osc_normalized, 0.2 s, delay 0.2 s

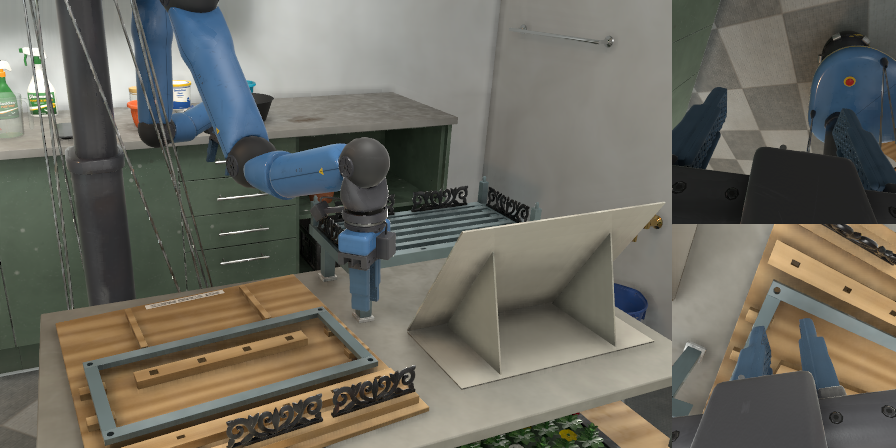R 231 -734 999, 3 -4 -100, -76 -65 0, 28. L 268 408 900, -21 14 -97, 34 -92 -21, 94. Base. Camera -185 -1562 1492, 37 85 -37, 92 -39 2

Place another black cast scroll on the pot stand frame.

[-0.278, -0.173, 0.001, 0.043, 0.096, 0.367, 0.41, 0.000, 0.000, 0.000, 0.000, 0.000, 0.000, -1.00, 0.000, 0.000, 0.000]
